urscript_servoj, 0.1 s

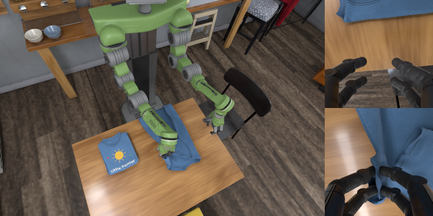R joints -9 19 52 37 53 -138 -21, 602 -117 90, -1 1 -100, 13 99 1, 0, tips 18 -9 145, 18 7 143, -18 7 143, -18 -8 144. L joints 0 11 82 18 49 -134 38, 605 202 170, 10 0 -99, -98 18 -10, 40, tips 18 28 147, 18 -28 146, -18 -28 146, -18 28 146. Torso joints 638. Base. Camera 863 -344 1205, -43 27 -86, 44 90 6
servoj([-0.1495, 0.3267, 0.9119, 0.6441, 0.9262, -2.4126, -0.3722]) # right
rq_move(255) # right
set_thumb([0.018, -0.009, 0.145]) # right
set_index([0.018, 0.007, 0.143]) # right
set_middle([-0.018, 0.007, 0.143]) # right
set_ring([-0.018, -0.008, 0.144]) # right
servoj([0.0066, 0.1999, 1.4268, 0.3177, 0.8574, -2.3301, 0.6711]) # left
rq_move(174) # left
set_thumb([0.018, 0.028, 0.147]) # left
set_index([0.018, -0.028, 0.146]) # left
set_middle([-0.018, -0.028, 0.146]) # left
set_ring([-0.018, 0.028, 0.146]) # left
set_torso([0.638])
set_base([0.000, 0.000, 0.0000])

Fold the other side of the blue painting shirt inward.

servoj([-0.1876, 0.3547, 0.8942, 0.6335, 0.9272, -2.4146, -0.4200]) # right
set_thumb([0.018, 0.013, 0.133]) # right
set_index([0.018, -0.022, 0.126]) # right
set_middle([-0.018, -0.022, 0.125]) # right
set_ring([-0.018, 0.023, 0.125]) # right
